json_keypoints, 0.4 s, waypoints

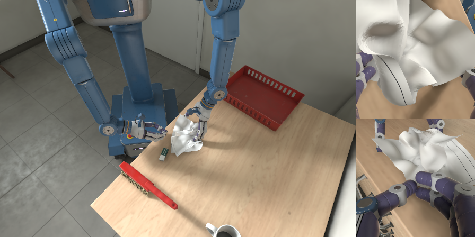R 491 138 45, 0 91 -40, 98 9 20, 0, tips 0 -6 142, 12 8 144, -12 7 144. L 472 268 23, 11 -42 -90, -95 -31 3, 108, tips 0 63 146, 12 -62 147, -12 -62 147. Camera 997 153 799, -60 6 -80, 13 99 -2
{"right": {"points": [490.8, 28.6, 93.2, 481.2, 137.5, 42.6, 500.7, 139.2, 46.7], "thumb": [0.0, -6.4, 142.0], "index": [11.5, 8.0, 144.1], "middle": [-11.5, 6.8, 144.5]}, "left": {"points": [459.5, 319.1, 131.4, 411.6, 248.5, 25.4, 533.1, 288.2, 21.3], "thumb": [0.0, 63.2, 145.9], "index": [11.5, -61.9, 147.0], "middle": [-11.5, -61.8, 146.9]}}

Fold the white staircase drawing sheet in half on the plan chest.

{"right": {"points": [490.2, 27.6, 93.6, 478.3, 136.1, 42.2, 501.7, 138.6, 47.8], "thumb": [0.0, -11.6, 145.8], "index": [11.5, 10.7, 146.9], "middle": [-11.5, 10.5, 147.1]}, "left": {"points": [469.0, 311.2, 128.4, 425.4, 235.4, 23.5, 545.1, 286.3, 17.8], "thumb": [0.0, 63.4, 145.9], "index": [11.5, -62.3, 147.0], "middle": [-11.5, -65.8, 145.9]}}
